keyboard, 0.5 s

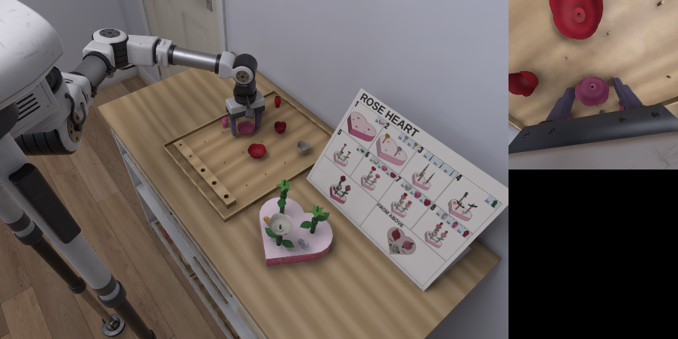R -29 829 882, -1 100 0, -92 -1 -39, 72. Base. Camera 858, 0 76 65, 100 0 0

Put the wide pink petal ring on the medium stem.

> x44
